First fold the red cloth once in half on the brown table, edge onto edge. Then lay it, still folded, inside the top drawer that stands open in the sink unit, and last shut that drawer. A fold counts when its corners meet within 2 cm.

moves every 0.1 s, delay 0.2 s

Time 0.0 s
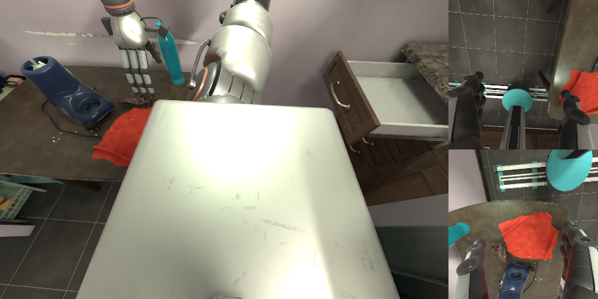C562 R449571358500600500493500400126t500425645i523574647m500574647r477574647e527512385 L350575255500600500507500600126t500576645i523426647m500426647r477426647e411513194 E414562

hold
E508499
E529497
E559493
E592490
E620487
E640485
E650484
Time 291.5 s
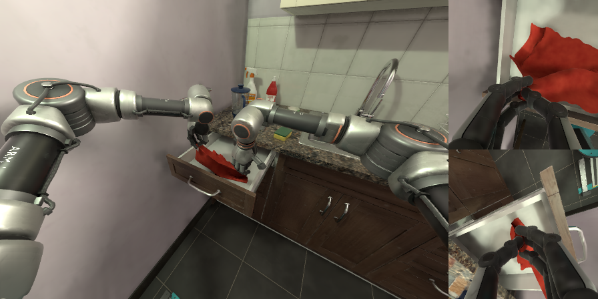C536 R524603364507597524421520442000t500492646i523497644m500508649r477498644e595544314 L474595397485596525586525456000t500505644i523506644m500489649r477505644e414528331 E509536

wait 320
R499497497
R498493494499501501500 L500500499
R497489491 L500500498
R496488489499500501500 L499500498
R495489488498500501500 L499500498
R495491488 L499500498
R494496487498500500500 L500501497
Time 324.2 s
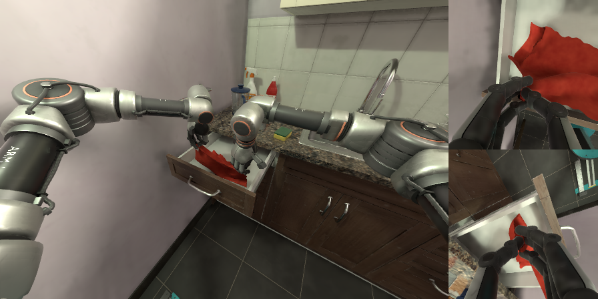C536 R523598359505597523421518442000t500492646i523497644m500508649r477498644e596542313 L474595397485596525586525456000t500505644i523506644m500489649r477505644e414528331 E509536

R493502487498500500500 L500502497
R492508488497500501500 L499502497
R492511489497500501500 L499502497
R493513491497500500500 L499503498
R495514494497500500500 L500503498
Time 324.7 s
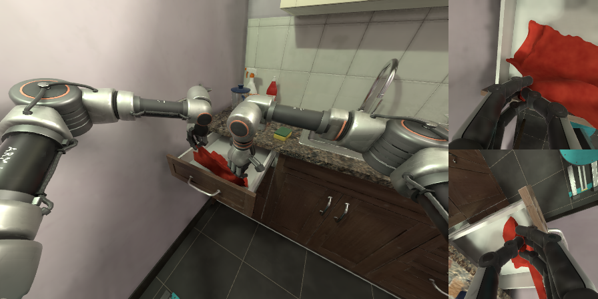C536 R519599352504598519420515441000t500492646i523497644m500508649r477498644e595543314 L473596395485596525586525456000t500505644i523506644m500489649r477505644e413528331 E509536

R497513497497500500500 L500503499
R498511498497500500500 L500503500
R499507499
hold
hold
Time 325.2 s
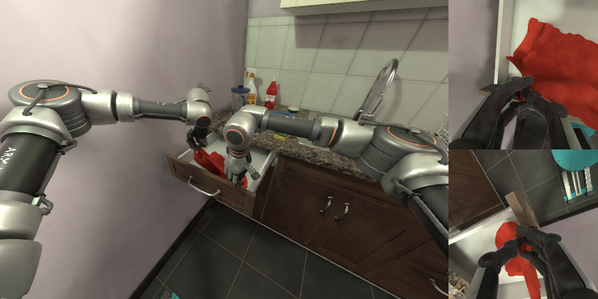C536 R517605350505599514420512441000t500492646i523497644m500508649r477498644e593547315 L473597394485596525586525456000t500505644i523506644m500489649r477505644e412529331 E509536

hold
hold
hold
R500500501
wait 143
R503500506 L501500502500501500500
R505502513 L502500504500502500500
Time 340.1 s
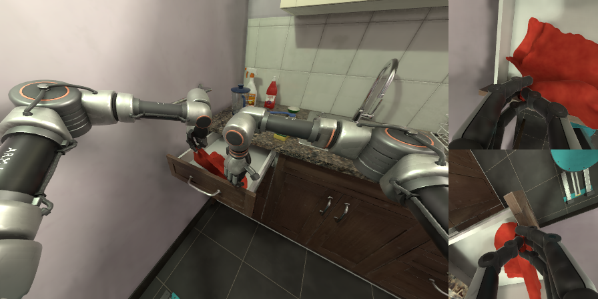C536 R517606350505599514420512441000t500492646i523497644m500508649r477498644e593547315 L473597394485596525586525456000t500505644i523506644m500489649r477505644e412529331 E509536

R507504518 L503501507500503501500
R509504521 L504501509501504501500
R509505524 L505502510501505501500
R509507525 L506502512501506500500
R508509525500501499500 L507503515501507500500
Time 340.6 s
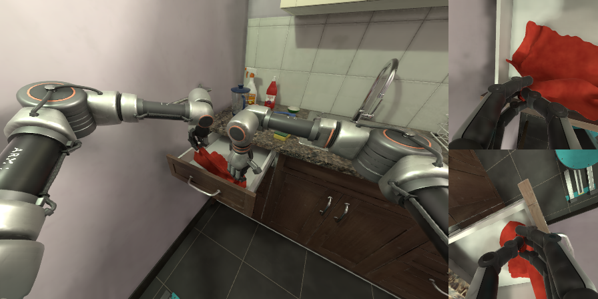C536 R521607360505599513420512441000t500492646i523497644m500508649r477498644e592548315 L475598398485595526583526450000t500505644i523506644m500489649r477505644e415530332 E509536

R507510525499501498500 L508505517502507501500e512503504
R506512525 L509505517502508501500
R506514523500500499500 L509506517502508501500
R505516521 L508507517502508501500
R504517520500500500500 L508508517502509501500
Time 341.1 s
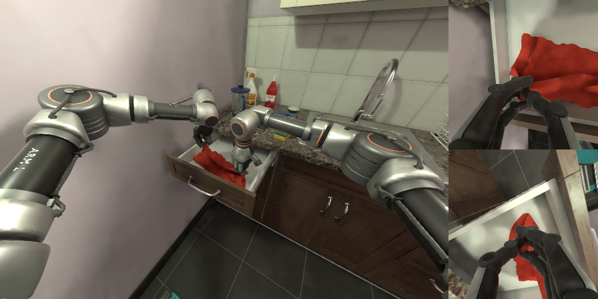C536 R525613373507599511420512441000t500492646i523497644m500508649r477498644e587552316 L479600407488594530575529440000t500505644i523506644m500489649r477505644e421533334 E509536

R502517518 L508508517502509501500
R502518516500500500500 L507509517502509502500
R501519514 L507510516502508502500
R501518512500500501500 L506511515503508502500
R500517509 L506511514503507502500
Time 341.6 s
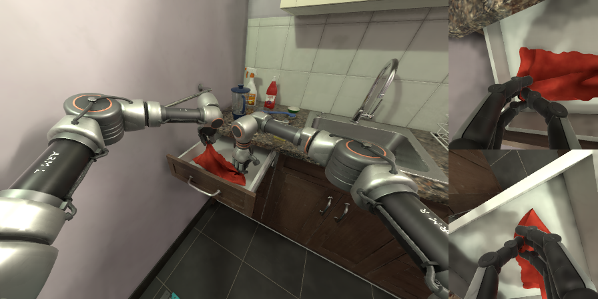C536 R526623383507599510420511441000t500492646i523497644m500508649r477498644e580558317 L484605417490593535563533430000t500505644i523506644m500489649r477505644e428538337 E509536

R500515507500500500500 L505511512502506502500e511506502
R500513505500500500500 L505509510502506501500
R500510504 L503506508502504501500
R500506503500500500500 L501504504502502501500
hold
